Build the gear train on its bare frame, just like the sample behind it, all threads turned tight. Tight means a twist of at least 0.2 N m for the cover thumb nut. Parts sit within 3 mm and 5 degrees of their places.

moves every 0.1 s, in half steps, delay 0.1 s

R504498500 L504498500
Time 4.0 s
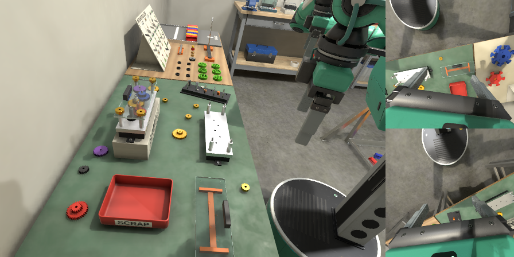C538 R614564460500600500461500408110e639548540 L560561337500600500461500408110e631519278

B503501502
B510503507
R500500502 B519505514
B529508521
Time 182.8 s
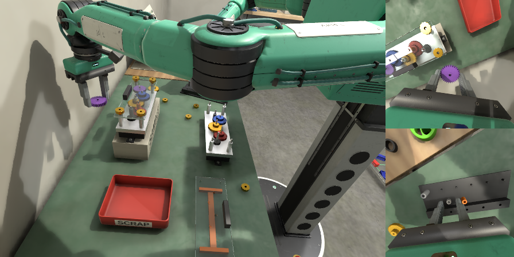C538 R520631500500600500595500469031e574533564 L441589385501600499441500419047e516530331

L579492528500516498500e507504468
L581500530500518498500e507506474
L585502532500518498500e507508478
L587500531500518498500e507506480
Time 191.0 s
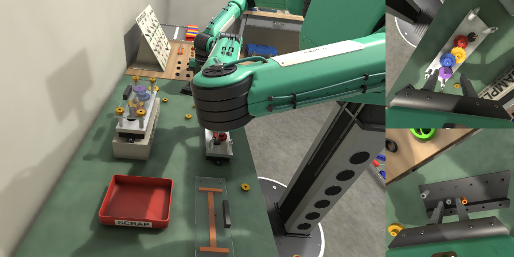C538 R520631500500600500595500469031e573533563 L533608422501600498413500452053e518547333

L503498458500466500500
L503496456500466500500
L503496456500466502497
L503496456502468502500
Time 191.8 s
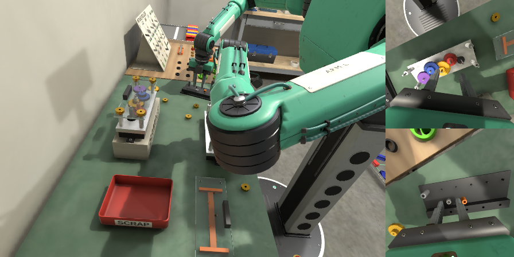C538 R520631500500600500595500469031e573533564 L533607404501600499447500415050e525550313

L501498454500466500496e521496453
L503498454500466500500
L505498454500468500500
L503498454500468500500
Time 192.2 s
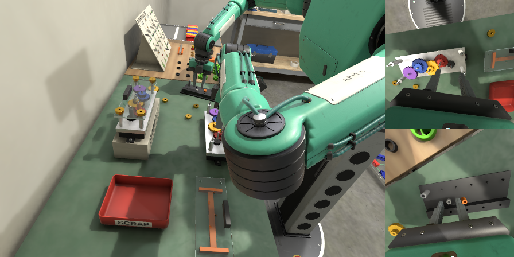C538 R520631500500600500595500469031e573533563 L533607395501600500470500405046e530550303

L501498454500466502500
L503498454500466502500
L505498456500466500503
L505500456500466500500
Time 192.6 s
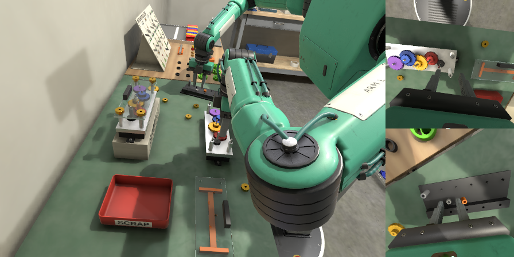C538 R520631500500600500595500469031e573533563 L534607385500600500494500400048e536550293

L503502456500466500494
L503502456500466502500
L501504456500466502496
L501504458500468500500e531490463
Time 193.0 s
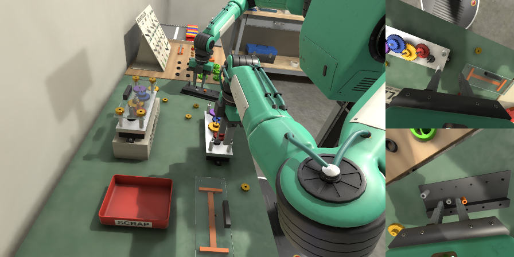C538 R520631500500600500595500469031e573533563 L534608376500600500519500402042e543550285

L501504460500468500500e529490465
L503504460500466500500
L503506460500466500500
L503504460500466500500
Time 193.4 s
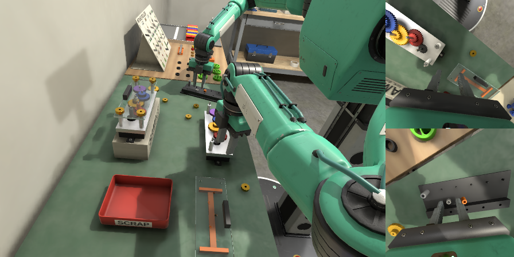C538 R520631500500600500595500469031e573533563 L534609367500600500543500410042e550549277

L501504460500466500503
L501504460500466500500
L501506458500466500496
L503506458500468500500
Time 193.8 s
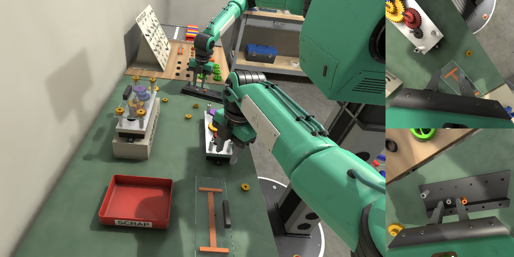C538 R520631500500600500595500469031e573533563 L534610359500600500564500423045e558548270

L503506458500468500496
L505504458500466500500
L505504460500466502500
L503504460500466502500
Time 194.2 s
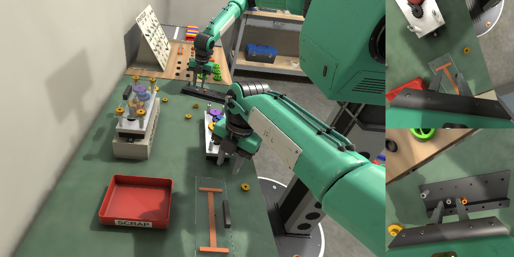C538 R520631500500600500595500469031e573533563 L535611350500600500581500442038e566546264

L503506460500466500500
L503506458500466500500
L503506458500468500503e531478481
L503506458500466500500
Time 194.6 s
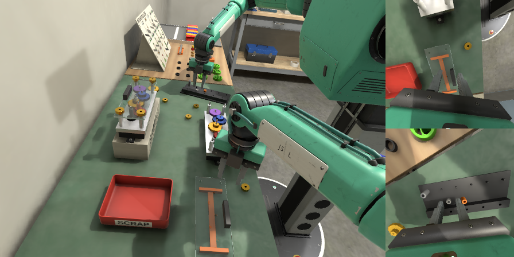C538 R520631500500600500595500469031e573533563 L535613341499600500593501464038e574543259

L503506460500466500494
L503506460500466500500
L503508462500468500500
L501520470500476500500
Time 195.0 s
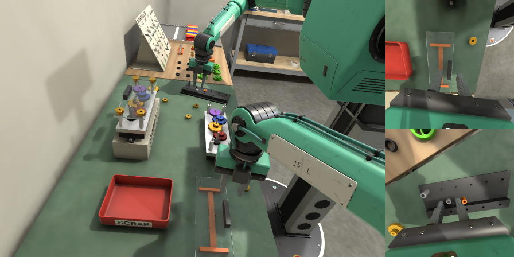C538 R520631500500600500595500469031e573533563 L535614333500600500599500488034e582539256

L499532480500484500500
L500542492
L502542500
L502534502
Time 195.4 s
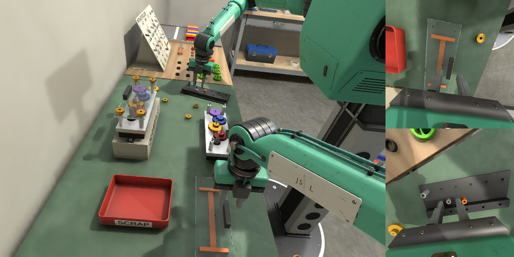C538 R520631500500600500595500469031e573533563 L535622329500600500600500498034e585539255

L502524500
L502512500
hold
hold
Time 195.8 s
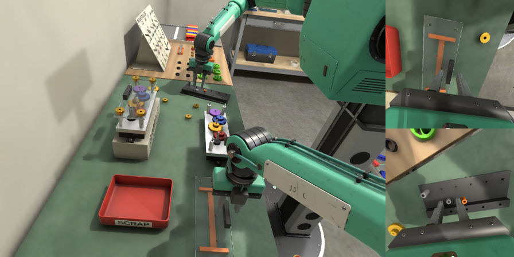C538 R520631500500600500595500469031e573533563 L535626329500600500600500498034e584542256

hold
L502500500
hold
hold
L502498500
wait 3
L502498502
hold
hold
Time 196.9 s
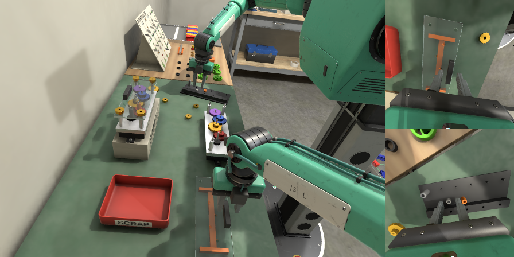C538 R520631500500600500595500469031e573533563 L535627329500600500600500498034e584542256

hold
R498502498500498500496
R496506496500498500493
R496512498
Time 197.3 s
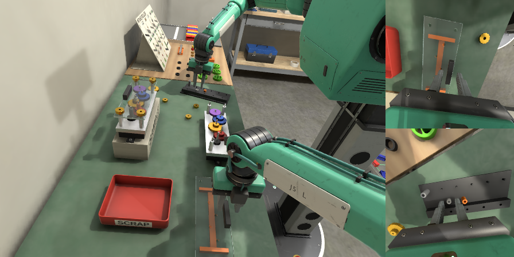C538 R519631500500600500595500470027e573533563 L535626329500600500600500498034e584542256

R498518500
R500518500
R500514500
R500510500
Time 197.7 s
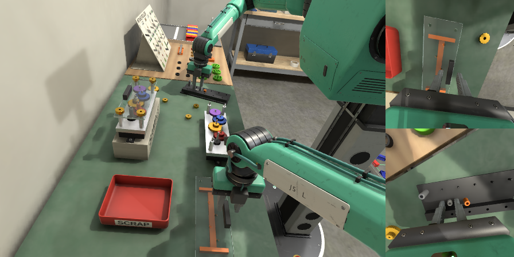C538 R518635500500600500595500470024e571535562 L535626329500600500600500498034e584542256

R502508498
hold
R502500500
hold
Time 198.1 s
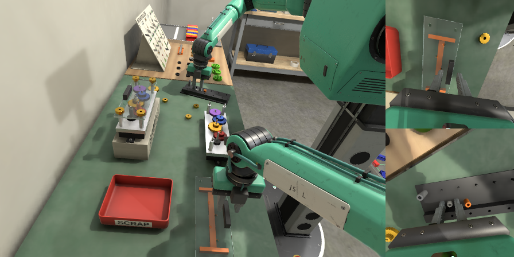C538 R518636499500600500595500470024e571536562 L535626329500600500600500498034e584542256

hold
hold
R502498500502500500476
hold
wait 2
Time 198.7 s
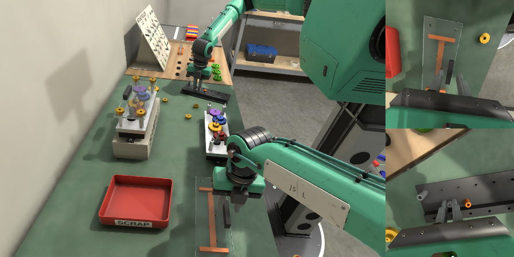C538 R518636499500600501595500470012e570536562 L535626329500600500600500498034e584542256

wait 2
R502496500
R502492500
R502488500
R500484502
R500478502
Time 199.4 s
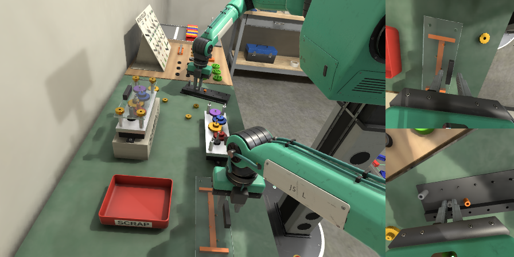C538 R518635500500600501595500470012e571535562 L535626329500600500600500498034e584542256

R500474502
R502470500
R502466500
R502452498
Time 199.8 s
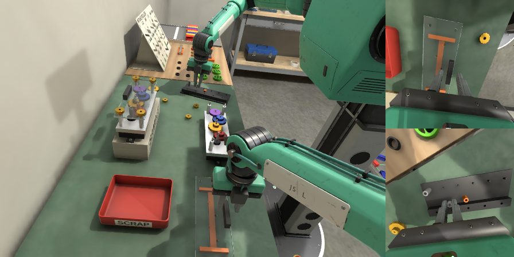C538 R518629500500600501595500470012e572533563 L535626329500600500600500498034e584542256

R502438494
R507442474500506500500
R515456450500514500500
R514468426500518500500
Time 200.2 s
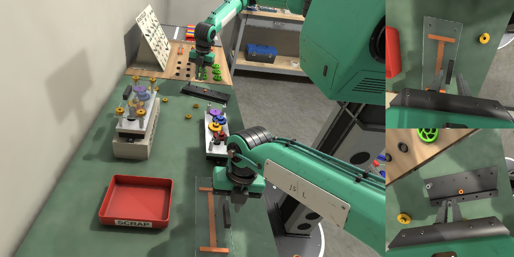C538 R519618496500600501594500467012e574530564 L535626329500600500600500498034e584542256

R513478414500520500500e441502470
R515484406500520500500
R517484405500522500500
R519482409498522500500
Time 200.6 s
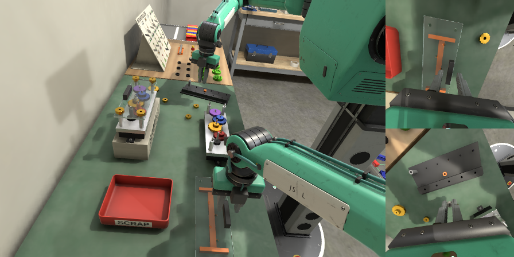C538 R522613478500600501589501454012e563531558 L535627329500600500600500498034e584542256

R521482413498520500500
R521482411498520500500
R521486407500522500500e430512436
R519492407500522500500
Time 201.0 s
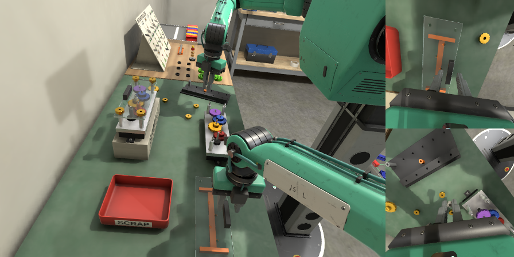C538 R526610459500600500580500440012e550534548 L535626329500600500600500498034e584542256

R517496409500520500500
R515496408498520500500
R517496405498520500500
R517498405500520500500
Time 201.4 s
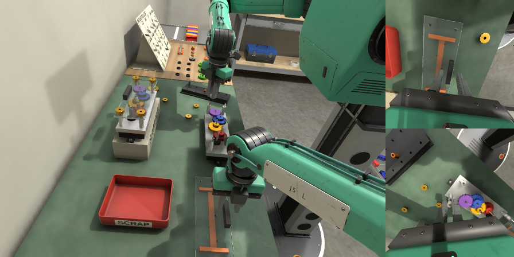C538 R530609438500600500570500428012e536538532 L535627329500600500600500498034e584542256

R517500409500518500500e453518411
R516500418500518500500
R512498428498516502500
R510508448498510502500
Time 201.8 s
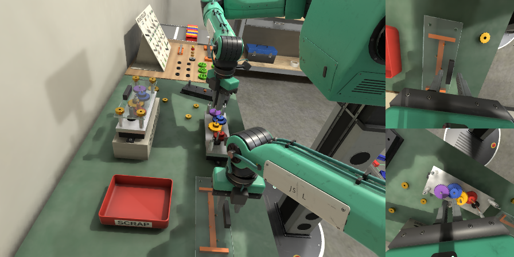C538 R533609421501600501561501420012e526543513 L535627329500600500600500498034e584542256

R507516466498506500500
R506522486
R504520498
R502512502
